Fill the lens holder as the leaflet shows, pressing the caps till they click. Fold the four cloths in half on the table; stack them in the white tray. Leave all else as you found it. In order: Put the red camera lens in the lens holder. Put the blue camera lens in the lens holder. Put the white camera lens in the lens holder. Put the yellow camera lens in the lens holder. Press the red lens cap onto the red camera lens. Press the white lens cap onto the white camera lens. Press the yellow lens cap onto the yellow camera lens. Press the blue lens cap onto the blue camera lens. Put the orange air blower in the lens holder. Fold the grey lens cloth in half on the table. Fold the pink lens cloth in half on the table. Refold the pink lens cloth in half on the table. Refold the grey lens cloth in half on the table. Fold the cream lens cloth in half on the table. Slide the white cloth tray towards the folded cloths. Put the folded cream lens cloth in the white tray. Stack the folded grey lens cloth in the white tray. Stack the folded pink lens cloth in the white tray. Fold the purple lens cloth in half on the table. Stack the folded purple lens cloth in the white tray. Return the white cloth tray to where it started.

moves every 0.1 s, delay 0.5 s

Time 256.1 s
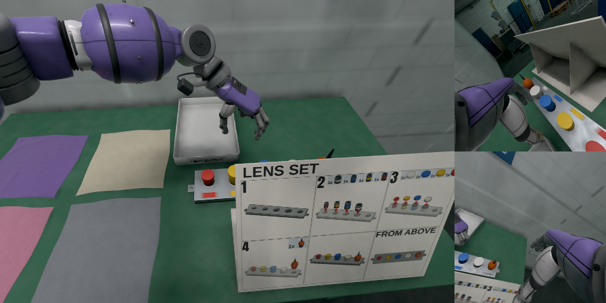C550 R579510301500600500521500598096t515488623i521606624m504606625r487607622e604477209 L507591343500600500401500516065t515494624i524413625m506413625r490459566e424528310 E512550

B492524511
B493520509
B495516508
B496512506
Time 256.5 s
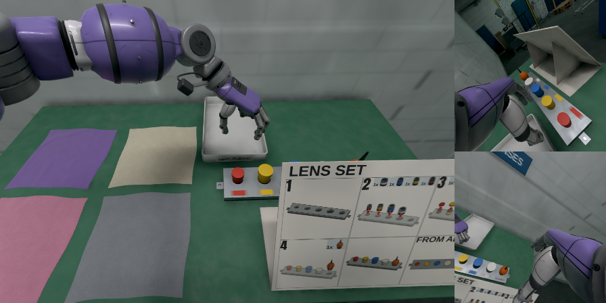C550 R579510301500600500521500598096t515488623i521606624m504606625r487607622e604477209 L507591342500600500401500516065t515494624i524413625m506413625r490459566e424528310 E512550

B497508504
hold
B496503502
B487507506
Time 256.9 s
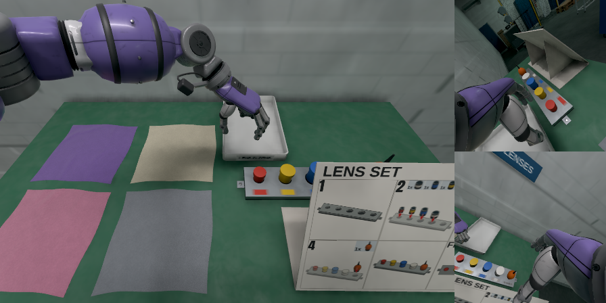C550 R579510301500600500521500598096t515488623i521606624m504606625r487607622e603477209 L507591342500600500401500516065t515494624i524413625m506413625r490459566e424528310 E512550

B476514512
B465520518
B457525522
B450528525
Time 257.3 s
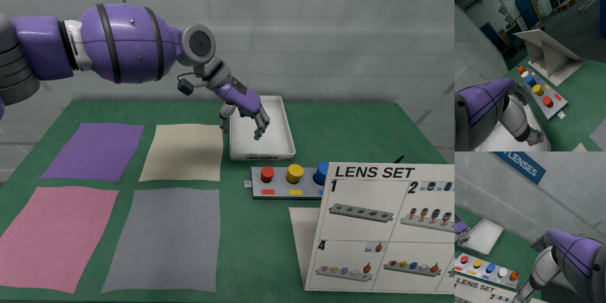C550 R579510301500600500521500598096t515488623i521606624m504606625r487607622e603477208 L507591342500600500401500516065t515494624i524413625m506413625r490459566e424528310 E512550

B445530528
B444530529
B444531528
B447530527
